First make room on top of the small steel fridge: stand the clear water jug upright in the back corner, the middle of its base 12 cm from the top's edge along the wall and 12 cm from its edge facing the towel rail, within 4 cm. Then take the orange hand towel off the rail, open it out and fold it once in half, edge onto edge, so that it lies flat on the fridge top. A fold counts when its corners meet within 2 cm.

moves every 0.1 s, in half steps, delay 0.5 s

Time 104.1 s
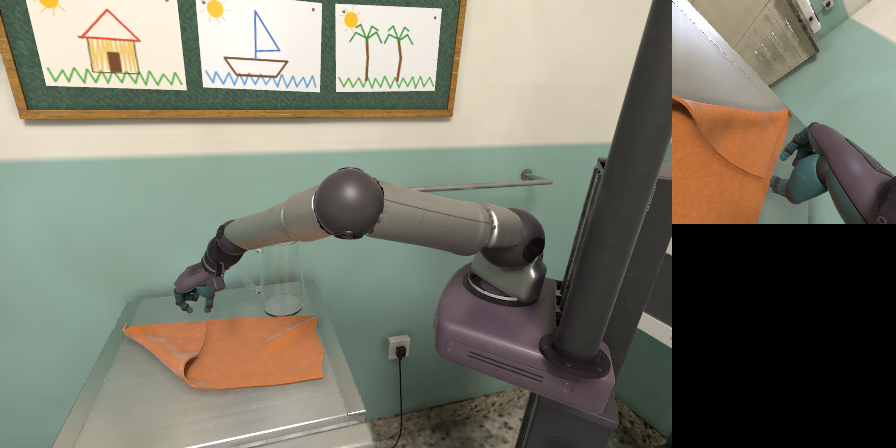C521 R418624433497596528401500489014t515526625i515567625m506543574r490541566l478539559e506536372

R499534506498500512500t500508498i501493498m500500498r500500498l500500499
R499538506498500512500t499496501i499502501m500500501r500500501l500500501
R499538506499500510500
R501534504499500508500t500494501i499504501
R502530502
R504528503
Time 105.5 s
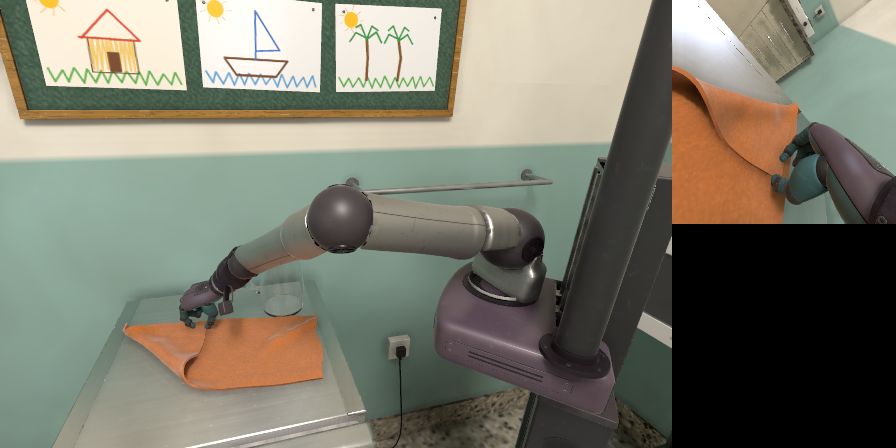C521 R417637434488596526401491489011t515529624i515565625m507544574r490541566l479539560e503543374

R511494494
R511502494
R508508497
R506508499
hold
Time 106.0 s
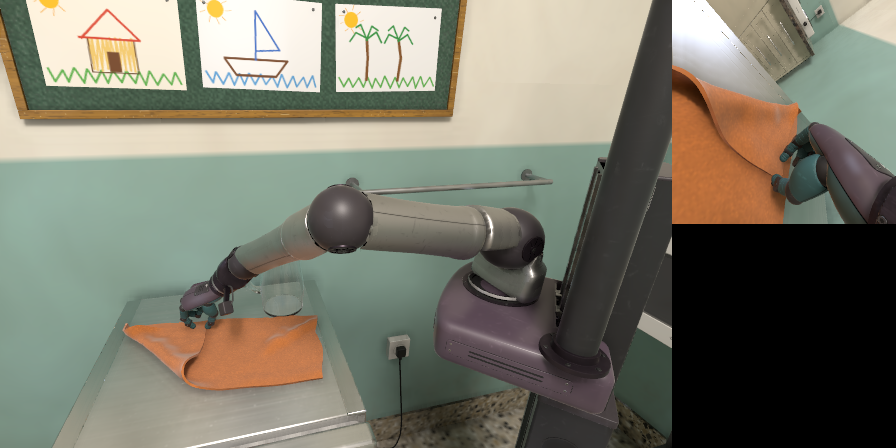C521 R417636434488596526401491489011t515529624i515565625m507544574r490541566l479539560e504542373

hold
Rt500499499
Rt501499499
hold
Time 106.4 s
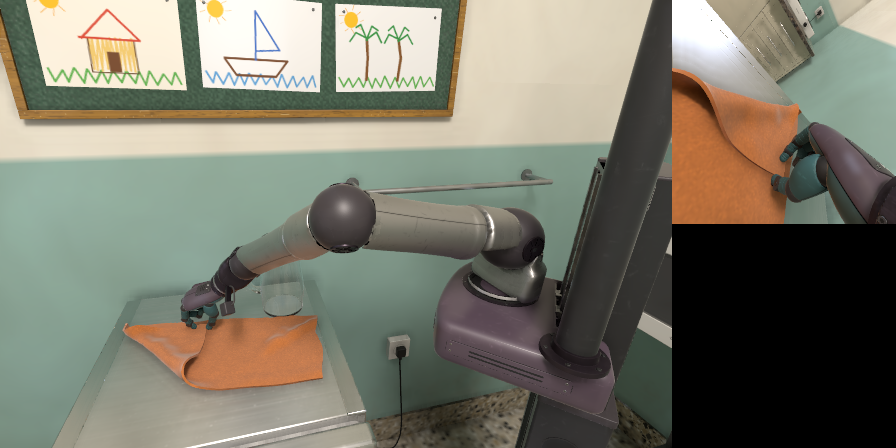C521 R418637433488596526401491489010t515529625i515565625m507544574r490541566l479539560e504543372

Rt501504500i501496500
Rt501503501
Ri500495500
Rt500504500i500495500
Rt500505500i500494500
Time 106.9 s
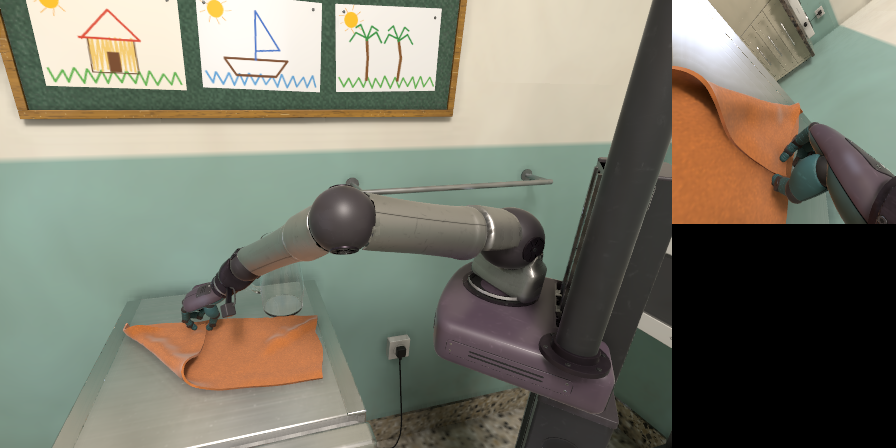C521 R418637433488596526401491489010t514529624i515565625m507544574r490541566l479539560e504543372

Rt500506500i501494500
Rt501506500i501492500
Rt501507499i501491499
Ri502489498
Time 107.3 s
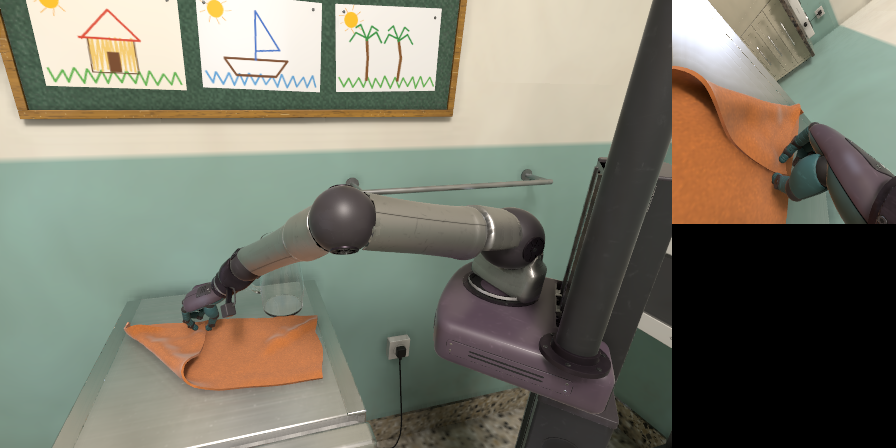C521 R418637433488596526401491489006t515532625i515562626m507544574r490541566l479539560e504543372

Rt501511497i502487496
Rt503523492i505475490m500500497r500500497l500500498
Rt505535484i507465482
Rt505532484i506470483m500500497l501500497
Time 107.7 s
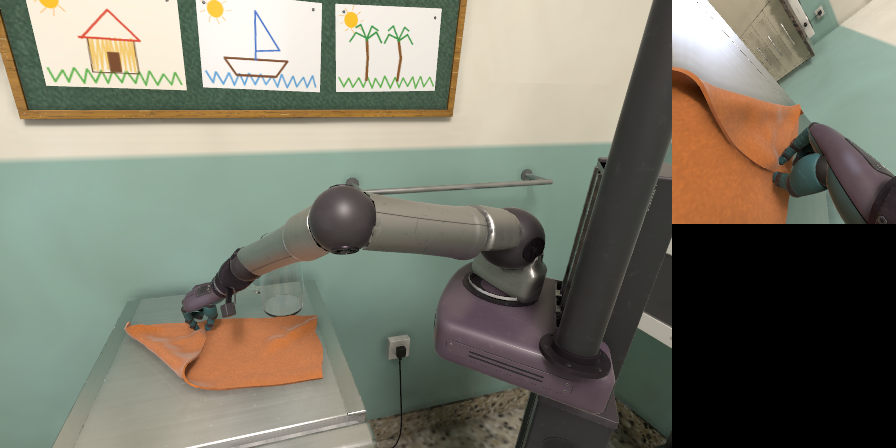C521 R418637433488596526401490489003t514534626i515559627m507544574r490541566l479539560e504543372

Ri506471483m500500497r500500497
Rt507529485m500500497l501501498
Ri506472483m500500497r500500497l500500498
Rt509519490i503485490m500500497r500500497l500500498
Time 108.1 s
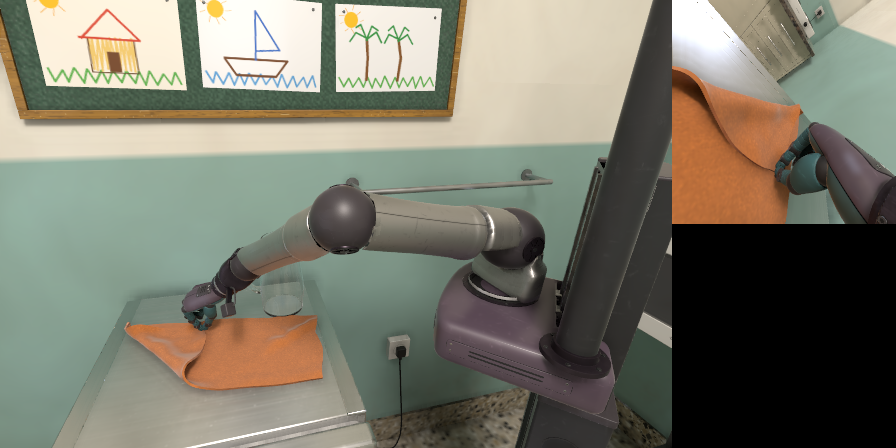C521 R418637433488596526401491489000t513542623i517548624m507544572r490541564l479539558e504543372

Rm500500497l500500498
Rt509517491m500500497r499500497l500501498
Rm500500497l500501498
Rm500500497r500501498l500501498
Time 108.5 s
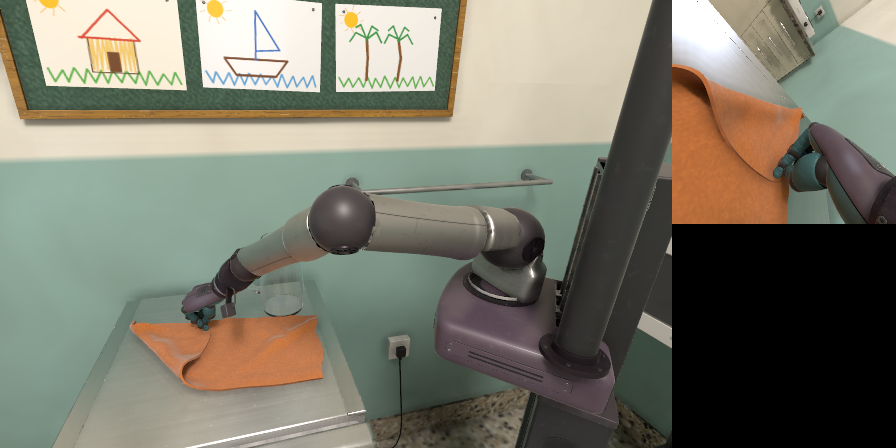C521 R418638433488596526401491489000t509553618i520535619m506544569r491541561l479540555e504543372

Rt509517492
R500490498t508513495i502490494m500500497r500501499l500501499
R498480498498500498500t508510497i501493496r499501499l500501499
R497468493496500497500t508508497i501494497
R497460493496500497500t508508498i501494497r500501499e505474505
R497458493496500497500t508508498i501494497r500501499e506476503
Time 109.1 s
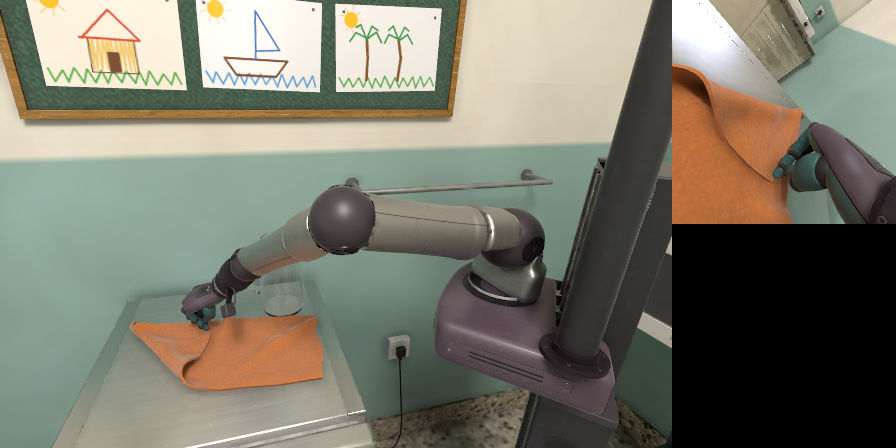C521 R418638433488596526401491489000t509553618i520535619m506545565r490541557l478541552e504543372

R499462494497500495500t507507498i501494496
R501474496i501494497
Rt507492504i498512505m500499503r500499503l501499503
R502494500m500498506r500498506l501498505
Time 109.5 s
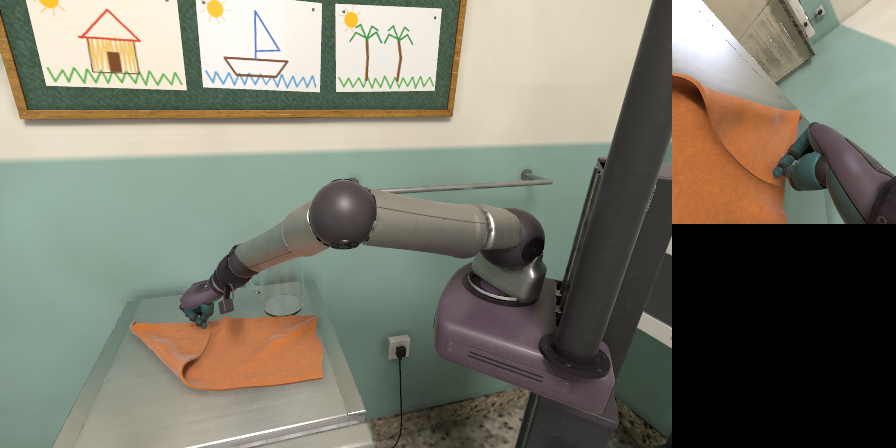C521 R417634432489596525401492489000t509551620i519539621m506545563r490542556l478542551e505539373

Rt506491504i498511503m500498508r500498507l501498506
Rt506494503i499509502m500499507r500499506l500499505
Rm500500505r500500504l500499503
Ri500509502l500499502
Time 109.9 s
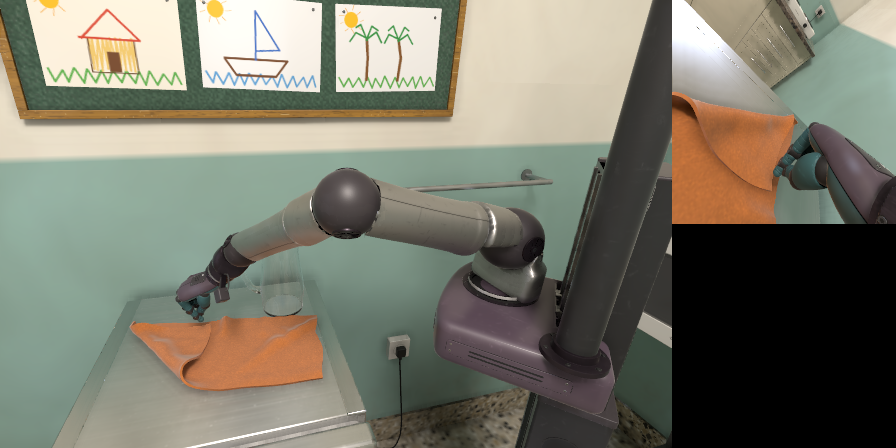C521 R417629431491597524401493489000t508551621i519540621m506545564r490542556l478542551e505536373

Rm500500502r500500502
hold
Rt505495502l500500501
Ri500508502
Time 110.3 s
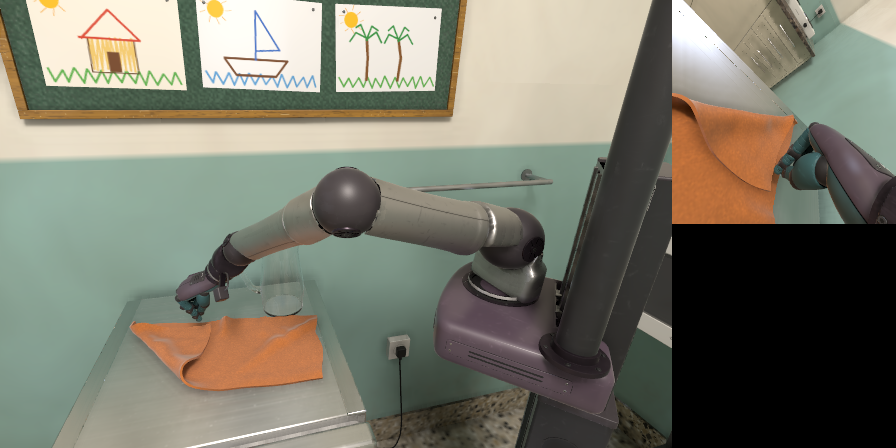C521 R417629431491597524401494489000t507548622i518542623m506543572r490540564l479540558e505536373

hold
Ri501508502
Ri501508502
Rt504495502
hold
hold
Ri501508503
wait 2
Ri500505501
Rt502501500i500500499
Rt501503499i500497498m500500499r500500499l501500499
